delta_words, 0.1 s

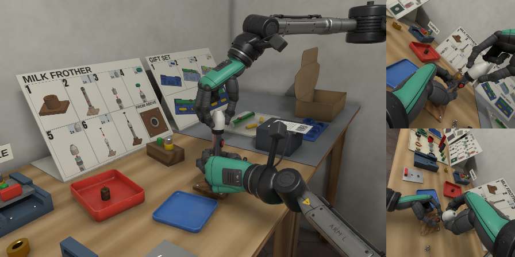R 50 209 631, 0 100 0, -95 0 -31, 24, tips 14 26 124, 24 65 126, 6 66 125, -10 43 56, -22 42 51. L 48 293 626, -6 17 98, 100 0 6, 17, tips 15 -29 124, 23 -60 126, 7 -61 125, -10 -43 56, -22 -41 51. Base. Camera 383, -1 34 94, 100 2 0

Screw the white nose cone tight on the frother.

R right 0 cw 10 close 15t505520495i499490497m499492497r500500500l501499501 L right 0 tipaway 0 close 15t503480494i498511496m500507497r500501500l501501501
